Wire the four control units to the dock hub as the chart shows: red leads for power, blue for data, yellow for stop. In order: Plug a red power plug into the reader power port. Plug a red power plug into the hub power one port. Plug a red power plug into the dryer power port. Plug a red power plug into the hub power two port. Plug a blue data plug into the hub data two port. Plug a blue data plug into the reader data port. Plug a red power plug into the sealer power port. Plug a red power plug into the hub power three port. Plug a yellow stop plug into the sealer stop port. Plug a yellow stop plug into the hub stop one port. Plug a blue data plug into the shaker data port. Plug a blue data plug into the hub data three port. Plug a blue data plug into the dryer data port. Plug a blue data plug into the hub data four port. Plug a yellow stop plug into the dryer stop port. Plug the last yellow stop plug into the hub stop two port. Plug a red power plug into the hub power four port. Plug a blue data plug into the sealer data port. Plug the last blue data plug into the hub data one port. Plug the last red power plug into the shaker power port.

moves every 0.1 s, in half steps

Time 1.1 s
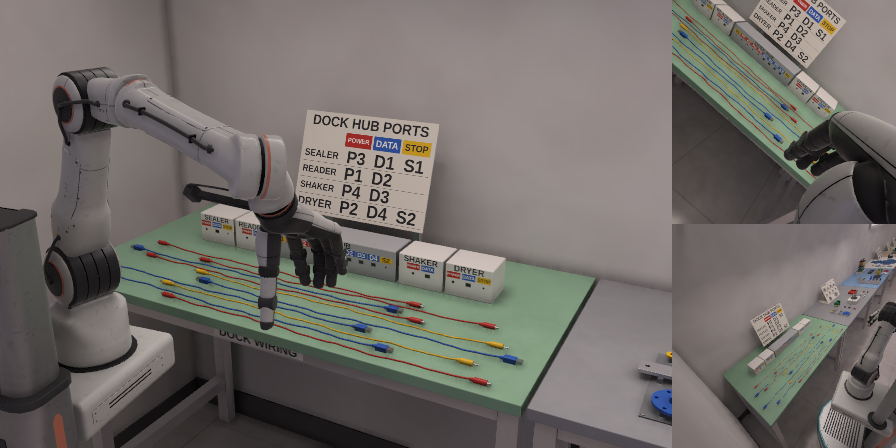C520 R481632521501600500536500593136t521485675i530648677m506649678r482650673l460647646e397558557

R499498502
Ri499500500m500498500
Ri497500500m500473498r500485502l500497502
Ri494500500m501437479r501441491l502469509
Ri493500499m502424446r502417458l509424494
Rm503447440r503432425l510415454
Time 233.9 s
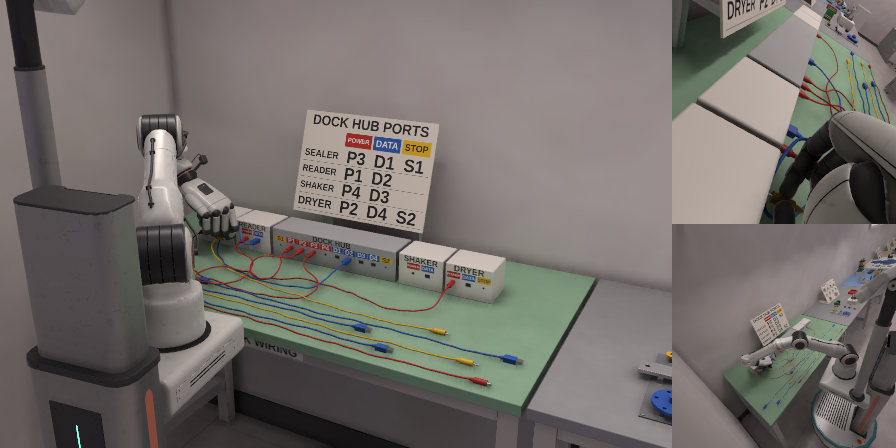C520 R412699756505600507583500445000t524555654i526580656m509564589r486561580l469559572e397601669

R509498511500502500500
R508496513500504500500
R508498513502504501500
R507498514503504499500
R507498514500506500500
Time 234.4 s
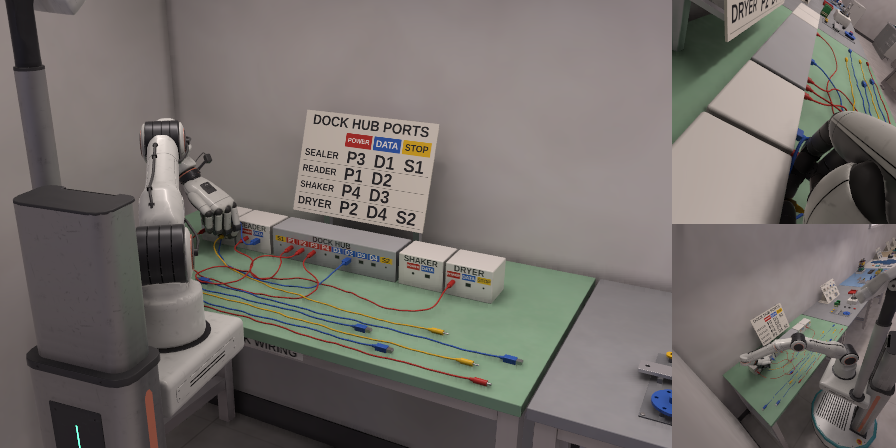C520 R414699759504600507581501442000t523555653i526580656m509564589r486561580l469559572e398606672

R507498514500504500500
R510498514
R508498510500500500500
hold
hold
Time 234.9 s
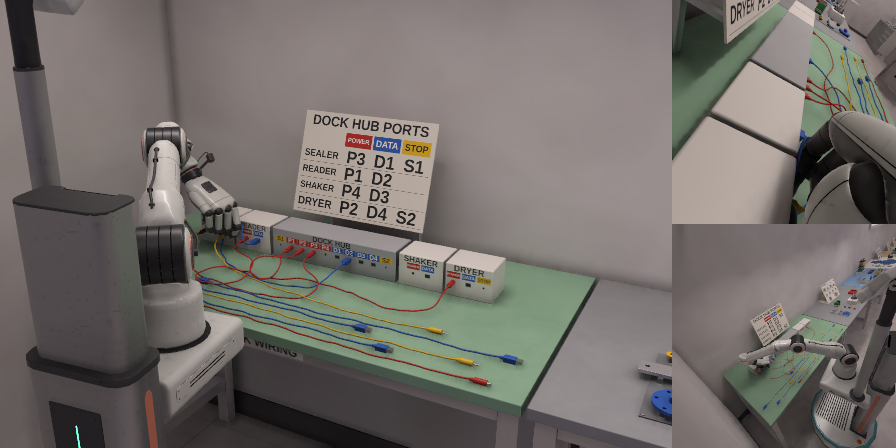C520 R414699760505600507579500439000t522556653i526581656m509564589r486561580l469559572e398610673

R506498506
R504498505
R502498501
R499498497
R499498494
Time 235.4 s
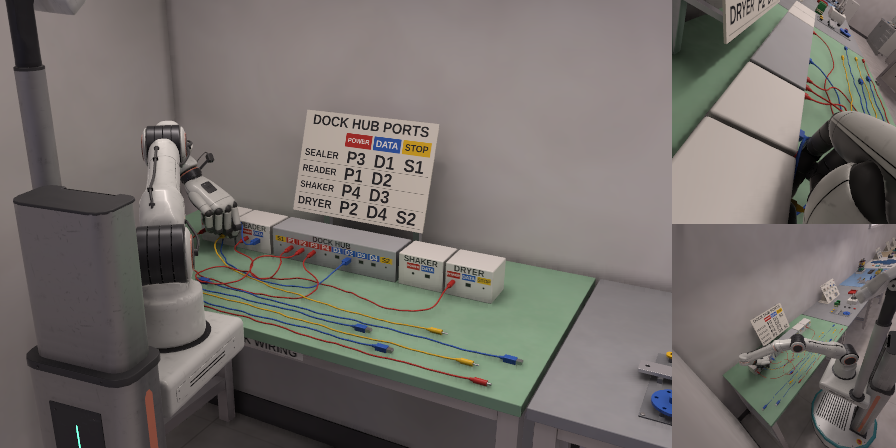C520 R414699760505600507579500439000t522555653i526580656m509564589r486561580l469559572e398608673

hold
hold
Ri505477486
Rt504515492i503483490m500499504r500499502l501499502
Rt503503498i501495497m500497510r500497509l501499505
Rt502493501i500504500m500499509r500498507l502496508
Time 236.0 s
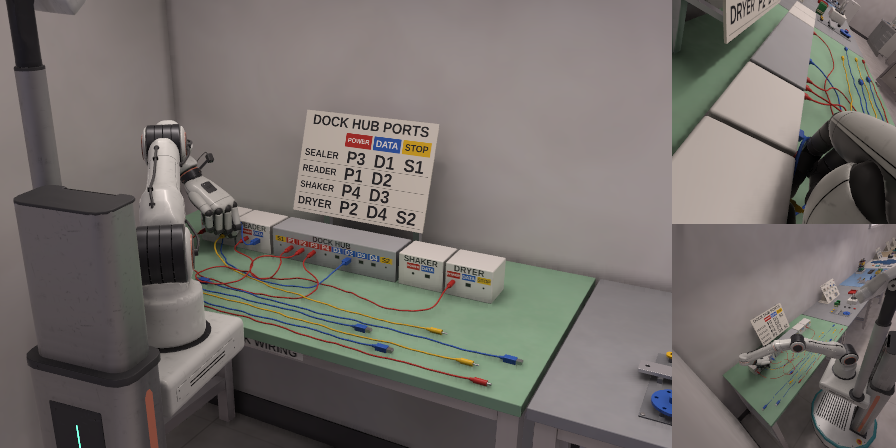C520 R414699760505600507580500440000t523554653i526581656m509561596r486558586l470558576e398608673

Rt501492501i499506500m500500506r500498510l501497509
Rt501492501m500500503r500499507
Rt501494501i499504500m500500503r500499504l500500504
Rm500500503r500500502
Rm500500503
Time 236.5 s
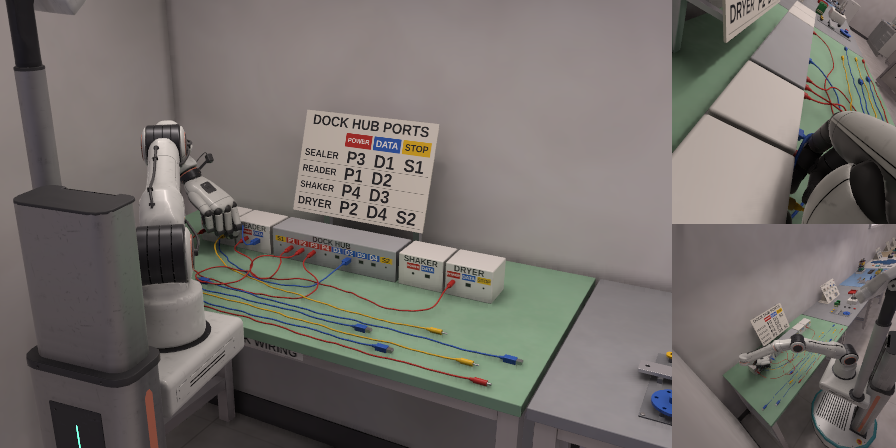C520 R414699760505600507580500440008t524546654i525588656m509562602r486557594l470555585e398608673

R499498494m500500503
R495498489t501501501m500500503
R490494483t501506498i501495498m500501500r500500498l500501498
R485490476t501512496i502490496m500500496r500500496l501500496
R478480468t501516493i503486493r500500496l501501496
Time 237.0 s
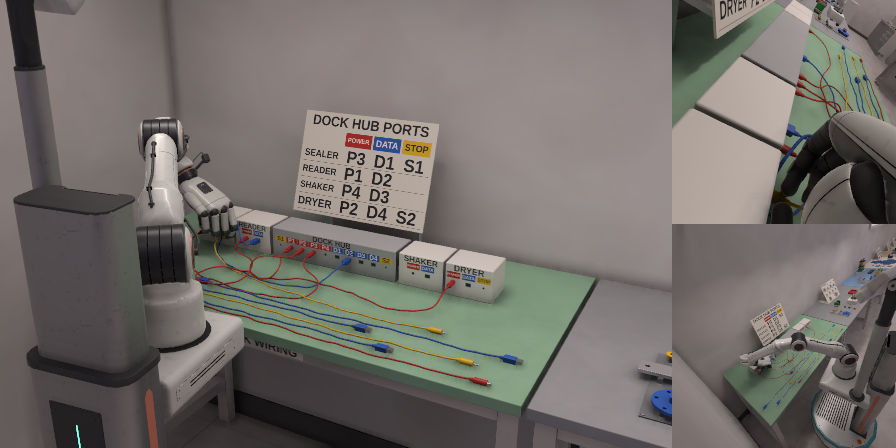C520 R411699756505600507580500440000t526554652i526582654m509562601r486557591l470556582e397604671

R475470462t500510496i501491496m500500495r500500496l501501496
R482460452500504500500t498491504i498507504m500500503r500500503l500500503
R496458442500508500500m500500503r500500503l500499502
R520464434497514501500t499490504l500500503
R547476430496520502500m500500503r500500502l500500502
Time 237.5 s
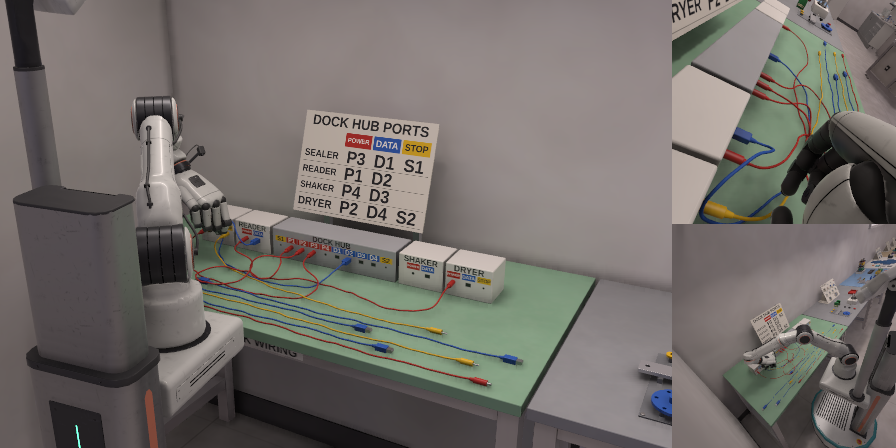C520 R410690744506600508576501435004t524549654i525585656m509562602r486557592l470556583e397589661

R570488429496526502500
R585494424497530501500
R590496423497530501500
R590496423496530502500
R590494423494530501500
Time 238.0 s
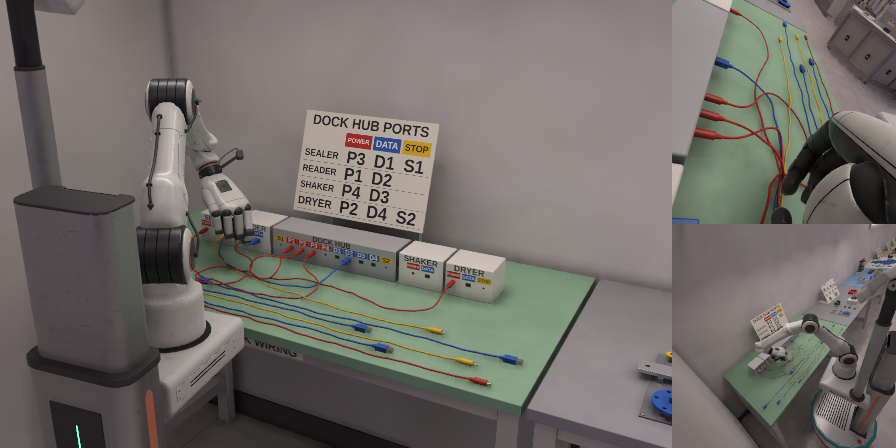C520 R433688722505600505556502417005t524547655i525586657m509561605r486557594l470556585e408578652

R590496423496532499500
R590496423497532501500
R589496422497530501500
R590496423497530501500
R590498423497530501500
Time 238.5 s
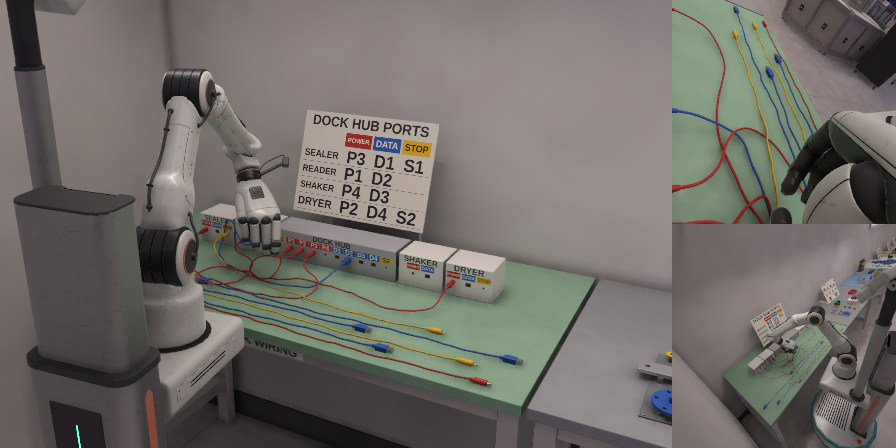C520 R457688702504600503530502405005t524547655i525586657m509561605r486557594l470556585e420571644

R590496423497530501500
R587496424497530501500
R587496424497530501500
R587498424497528501500
R587496424497528501500
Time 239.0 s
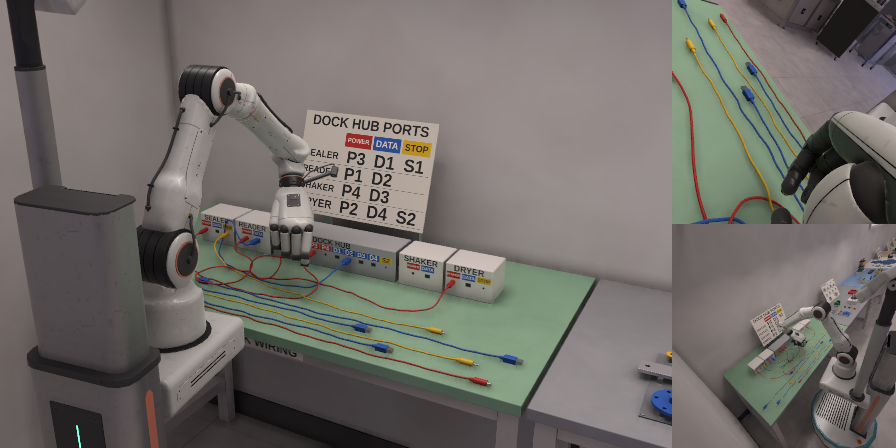C520 R480687682503600501503501400005t524547655i525586657m509561605r486557594l470556585e432569636

R587496424497530501500
R586498425498530499500
R588498427498530499500
R586496425500528500500
R586498425499528502500
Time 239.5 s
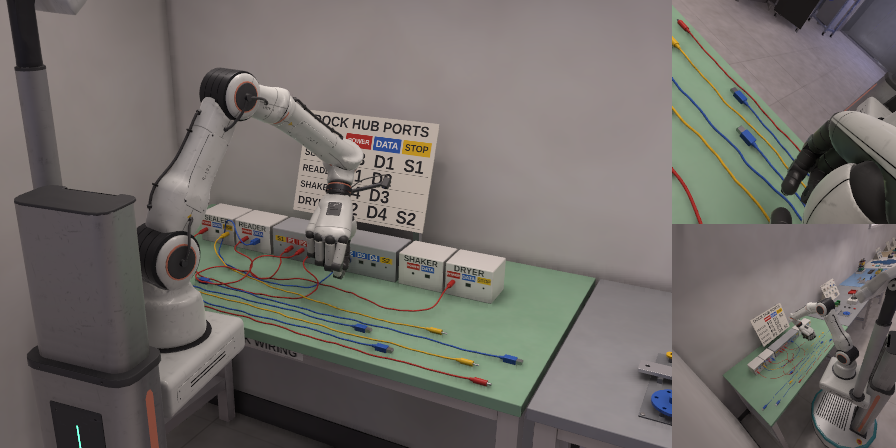C520 R504687662501600501476501403005t524547655i525586657m509561605r486557594l470556585e444570630

R582502428499530502500
R580508431498530499500
R570514439498526499500
R557518447498522499500
R542514463501516498500
